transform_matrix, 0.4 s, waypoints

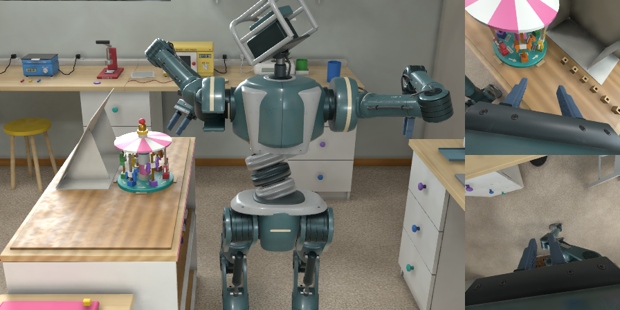R 123 -461 230, 0 0 -100, -100 0 0, 24. L 391 380 146, -39 54 -75, 81 59 0, 59. Base. Camera -1696 159 887, 93 -1 -38, 0 -100 0
right matrix: 0.005 -1.000 0.000 0.123 -1.000 -0.005 0.003 -0.461 -0.003 0.000 -1.000 0.230; gripper: 0.024
left matrix: -0.437 0.809 -0.393 0.391 0.606 0.587 0.536 0.380 0.665 -0.004 -0.747 0.146; gripper: 0.059
base: 0.000 0.000 0.000

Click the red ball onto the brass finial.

right matrix: 0.005 -1.000 0.001 0.123 -1.000 -0.005 0.003 -0.461 -0.003 -0.001 -1.000 0.230
left matrix: -0.440 0.804 -0.400 0.392 0.593 0.595 0.543 0.381 0.674 0.001 -0.738 0.140
